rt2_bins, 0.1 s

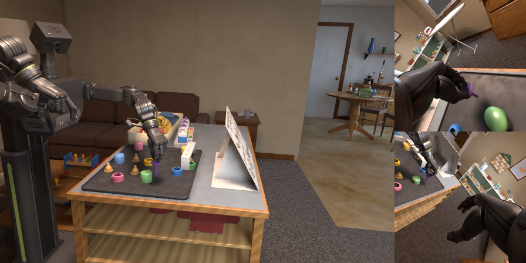R 384 -474 332, 0 0 -100, 96 29 0, 56, tips 13 5 105, 20 74 105, 5 74 105, -9 34 55, -18 33 50. L 580 -179 122, 1 0 -100, -74 67 -1, 8, tips 12 -27 104, 20 -47 106, 6 -48 105, -8 -33 49, -18 -33 44. Base. Camera 839 -1154 521, -10 96 -27, 99 11 4

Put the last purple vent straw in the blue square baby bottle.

0 128 128 128 128 128 128 77 128 128 128 128 128 128 128 128 128 128 128 128 128 128 128 129 147 132 129 128 128 255 128 128 128 127 129 127 128 128 128 128 128 128 128 128 128 128 128 128
